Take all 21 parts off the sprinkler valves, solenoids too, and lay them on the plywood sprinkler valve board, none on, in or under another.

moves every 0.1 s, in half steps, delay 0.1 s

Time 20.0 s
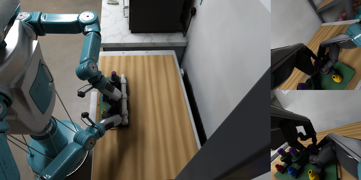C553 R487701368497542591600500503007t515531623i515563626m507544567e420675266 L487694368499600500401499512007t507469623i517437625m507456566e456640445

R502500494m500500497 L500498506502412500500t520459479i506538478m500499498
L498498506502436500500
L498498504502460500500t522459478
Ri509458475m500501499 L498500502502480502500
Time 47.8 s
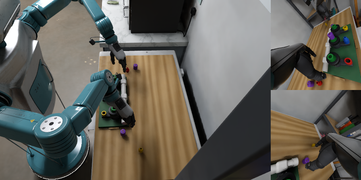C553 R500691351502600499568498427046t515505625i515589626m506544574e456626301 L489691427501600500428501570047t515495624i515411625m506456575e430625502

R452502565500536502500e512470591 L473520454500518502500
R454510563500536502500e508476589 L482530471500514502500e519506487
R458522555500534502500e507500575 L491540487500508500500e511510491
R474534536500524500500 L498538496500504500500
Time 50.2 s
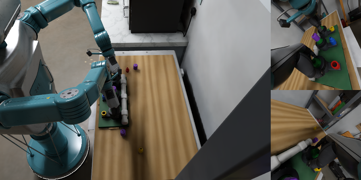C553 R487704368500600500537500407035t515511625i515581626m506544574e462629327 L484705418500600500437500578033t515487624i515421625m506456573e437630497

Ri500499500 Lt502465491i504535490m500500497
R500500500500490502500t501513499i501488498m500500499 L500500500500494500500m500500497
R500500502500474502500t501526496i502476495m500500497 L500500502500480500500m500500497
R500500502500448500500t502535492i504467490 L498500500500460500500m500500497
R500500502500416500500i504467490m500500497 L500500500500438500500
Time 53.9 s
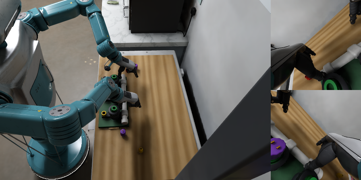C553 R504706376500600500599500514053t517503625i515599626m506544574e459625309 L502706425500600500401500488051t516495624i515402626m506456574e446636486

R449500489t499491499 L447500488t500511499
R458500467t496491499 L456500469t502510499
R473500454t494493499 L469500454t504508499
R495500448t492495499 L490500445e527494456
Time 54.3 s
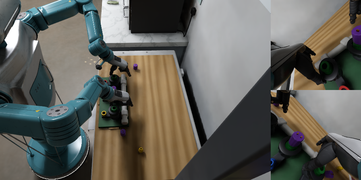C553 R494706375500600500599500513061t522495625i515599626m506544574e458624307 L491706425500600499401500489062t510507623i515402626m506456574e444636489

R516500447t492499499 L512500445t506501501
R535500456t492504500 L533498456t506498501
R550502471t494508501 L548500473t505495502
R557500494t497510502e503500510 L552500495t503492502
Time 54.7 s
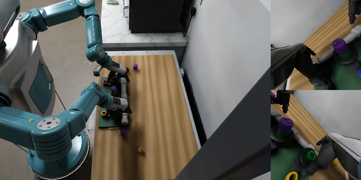C553 R495706365500600500599500513070t514486622i515599626m506544574e454624298 L492706414500600500401500489070t515515622i515402626m506456574e449636480

R555500518t501508502e510498529 L551500517t499491502
R542498537t504506502 L542500535t496491502
R523498550t506505502 L527502550t493492502
R502498554t508502502 L504504556t490495502
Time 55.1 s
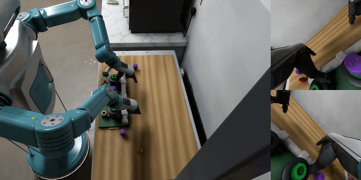C553 R506706366500600500599500514060t507496624i515599626m506544574e456624302 L502705415500600499401500488063t525507624i515402626m506456574e450636478

R482500553t509499501 L480504555t487499500
R463500540t508495500 L463500540t490504499
R450500523t506493499 L452500523t493507498e480492529
R448500501t503491498 L448500501t497508498
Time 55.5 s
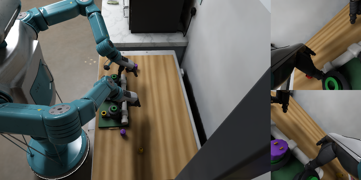C553 R504706376500600500599500514054t516502626i515599626m506544574e459624310 L501706426500600499401500488054t513498626i515402626m506456574e445637487

R451500481t499490498 L451500481t501508498
R464500464t496491498 L462500463t503508498
R481500451t494494498 L477500448t505506499
R502500444t493497499e483494457 L498498444t507503500
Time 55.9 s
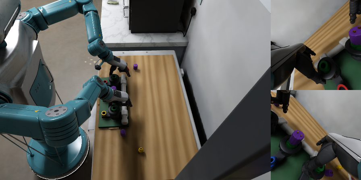C553 R493705374500600500599500513063t522493624i515599626m506544574e457623306 L491706424500600499401500489062t508506623i515402626m506456574e444636488

R522500445t492501500e483492459 L520498445t506499501
R514496469t494504501 L514496469t505496502
R482490503t497506501 L482490503t502494502
R461488521t499506501 L460486523500500500500t501495501
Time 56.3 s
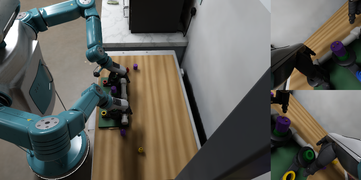C553 R495705364500600500599500513067t513489623i515599626m506544574e454622298 L491705414500600500401500489066t516510623i515402626m506456574e449636480

R463488522t502503501 L462488524t499497500
R477492513 L477492513e491490511
R489498507 L490496505e496490506
R496500504t501500500 Lt499500500
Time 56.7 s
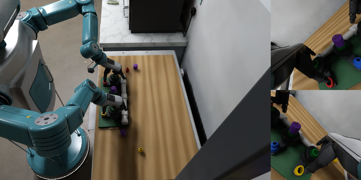C553 R488703368500600500599500513062t514494624i515599626m506544574e454620300 L484703418501600500401500489061t516505624i515402626m506456574e446634485

hold
Rt501500500 L500500500
hold
R500500500
Rt500505500i500498500 Lt500494500i500500499
Li500500499
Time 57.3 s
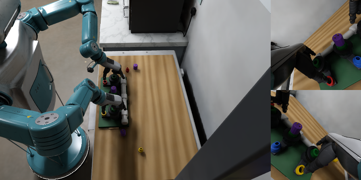C553 R487703368500600500599500513062t515494624i515599626m506544574e454620300 L484703418500600500401500489061t515506624i515402626m506456574e446634485

Rt500504500i500498500 Lt500494500i500500499
Rt500504500i500497500 Lt500494500
Rt500504500 Lt500494500i500496498
Rt500504500i500498499 Lt499494500
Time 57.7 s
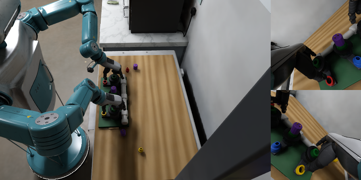C553 R487703368500600500599500513055t515500625i515595626m506544574e454620300 L484703418500600500401500489052t516498624i516407627m506456574e446634485

Rt500504500i500498499 Lt500495500i500491498
Rt500504500i500497500 Lt500495500
Rt500504500i500495500 Lt500495500
Rt500504500i500495500 Lt500496500
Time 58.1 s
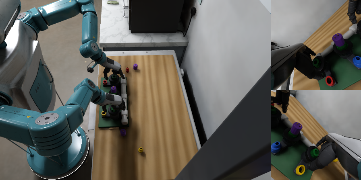C553 R487703368500600500599500513048t515505625i515592625m506544574e454620300 L484703418500600500401500489048t515491624i516401626m506456574e446634485

Rt500504500i500496500 Lt500496500
Rt500504500i500495500
Rt500503500i500495500 Lt500499500i500502501
Rt500503500i500496500 Lt500493500i500508502m500500498
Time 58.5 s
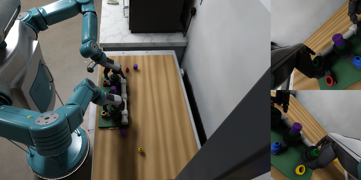C553 R487703368500600500599500513040t515509625i515586625m506544574e454620300 L484703418500600500401500489045t515488624i516399625m506456574e446634485

Rt500503500i500495500 Lt501486499i500515503m500500497
Rt500503500i500495500 Lt501483498i500517503m500500497
Rt500503500i500495500 Lm500500497
Lt501485497i500508500m500500497
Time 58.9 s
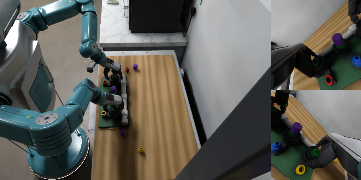C553 R487703368500600500599500513035t515512625i515580625m506544574e454620300 L483703418500600500401500489035t515484624i516413628m506456571e446634485

Rt501510499i501490499m500500498 Lt501485498m500500497
Rt501517498i502484498m500500497 Lt501484497m500500497
R502500500500474500500t501518497i502483497m500500497 L506498502500478500500m500500497
R500502500500430500500t501520497i502480496m500500497 L506500502500440500500t501483497i500506499m500500497
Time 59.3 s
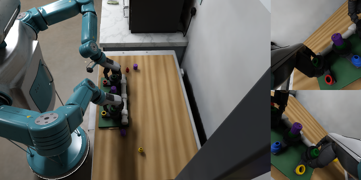C553 R487703368500600500599500513033t515513624i515579625m506544572e454620300 L483703418500600500401500489032t515483624i515417628m506456567e446634485

R500500500500410500500m500500497e473486454 L506500500502420500500m500500497e534508434
R500500500500420502500m500500497 L506498502502424498500m500499498
R500502502500432502500m500500497 L506498504500432498500i501506500m500499498
R500502502502440502500 L504500504500434500500e517496449
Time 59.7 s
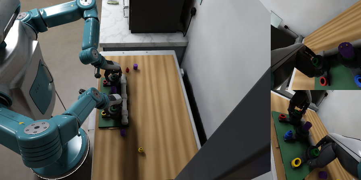C553 R487703368500600499578501563032t515514624i515578625m506544569e450618293 L483703418500600500417500445032t515483624i515417627m506456564e451636474

R502500500502458500500m500500497 L504500504502418500500e516470433
R502498500500478498500e497484512 L504498506502404500500e517484427
R502494500t502520497m500500497 L504494506502430500500
R502490502500498500500e497506488 L504490506502470500500
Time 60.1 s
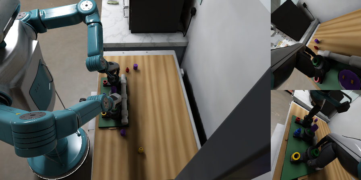C553 R487703368500600500554500584032t514514624i515578625m506544565e449611296 L483703418500600499461499408032t515483624i516417627m506455563e455634461

L502490506
Rm500501499 Lt502482497i500509499
R500500500
L502500506
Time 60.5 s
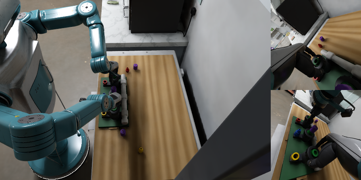C553 R487701369500600500553500585032t515514624i515578625m506544563e448612295 L483701418500600500473500404031t515482624i516416627m506455563e455634459

Rt502519497i502482497 L502498506t502483497
R500494502t502517497i502483497 L502490506t502484497i500507499e498486500
R500488502t502516498e497504490 L502482506t502485498i500506500e496474498
R500478500i501484498e495510480 L500468506500502500500t502486498i500505500e494458500
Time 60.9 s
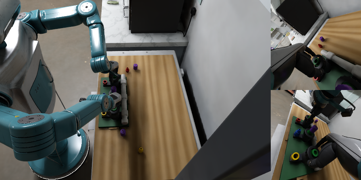C553 R487701368500600500553500585033t515514624i515578625m506545563e448612294 L484701418500600500473500404031t515482624i516416627m506455563e455633459

R500470498t501515498i501485498e492512475 L499456508500506500500t501487498e489456507
R499462492500504500500e486510469 L492456526500516500500t501488498i501510500e482448529
R493460480500508500500e479508460 L483468549502528500500t500490498i500512499e470448556
R487474459500514500500i501485498e470518444 L478486567502536500500e467464574
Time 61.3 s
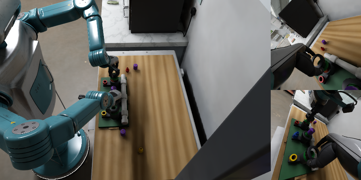C553 R487695368500600500554500584033t516513624i515578625m506545563e446614289 L483693421500600500468500405030t516479624i515413627m506455563e452623462

R482496439500518502500e464536431 L477502571500538502500e460484590
R481518429500520502500e459554425 L477512569500536502500e460498588
R481530427500522500500e456556433 L477518569500536500500
R482540435500522500500e460548445 L478524567500536500500e450522589
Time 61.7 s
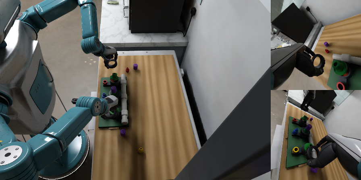C553 R483693356500600500564500576033t516513624i515578625m506545563e438621275 L479692436500600500443500418030t515479624i515414626m506455563e445619479

R484546445498520500500 L478530565500536500500
R487550455498518500500 L480536563500536500500
R490550463500516500500t500514498i502486498 L480540559500536500500
R494550472500514500500e485540483 L481548551500536500500e435548570
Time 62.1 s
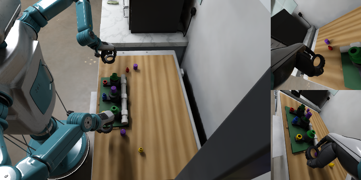C553 R480702344500600500575500566033t516513624i515578625m506545563e430631266 L474698450500600500423500436030t515479624i515414626m506455563e433624498

R495546482498512500500e493542489 L485554543500534500500e436564562
R497542490498512500500e498538494 L490556533500530500500e443562548
R498536496500510500500e502528500 L492552524500528500500e456550531
R500530498500506500500 L495544512500520500500e471538520
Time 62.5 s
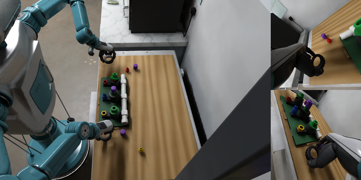C553 R478712339500600500581500558033t515513624i515578625m506545563e428639263 L471709459500600500409500457030t515479624i515414626m506455563e420636511

R500524498 L500536506500512498500t500489498i502511500e487520509
R500516500 L500526502500506500500e500510500
R500510500 L500516498500502500500
R500506500 L500508498
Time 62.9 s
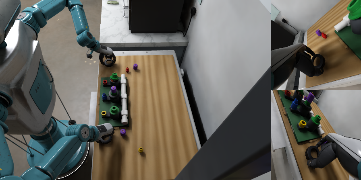C553 R478718339500600500583500556033t515513624i515578625m506545563e429642264 L470717461500600500405500468030t515479624i516413626m506455563e417641514

hold
hold
R500500500t501511499i501489499 Lt500491498i500509500
Rt500504500i500496500 L500498502t500497499i500503500
R500498500t500499500i500501500 Lt500501500i500499500
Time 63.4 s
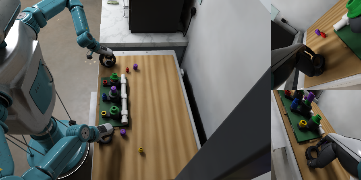C553 R478718339500600500583500556033t515513624i515579625m506545563e429642264 L470718461500600500405500468030t515479624i516413626m506455563e417642514

Rt500499500i500501500 Lt500501500i500499500
Rt500498500i500502500 Lt500502500i500498500
Rt500498500i500502500 L500498498t500502500i500498500
R500494500t500495500i500505500m500500501 L500492498t500506500i500495500m500500501
